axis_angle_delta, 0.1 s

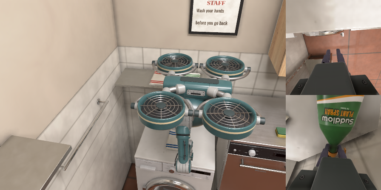R 220 -433 916, -24 -44 -86, 77 -62 10, 28. L -12 100 911, 0 1 -100, -100 -3 0, 20. Camera -40 1141 2225, 23 -79 -56, -97 -25 -5

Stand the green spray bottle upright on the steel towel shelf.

right position: 2.9 0.7 1.9; rotation: -0.61 0.49 0.62 9.7; gripper: 0.0
left position: 0.0 0.0 0.0
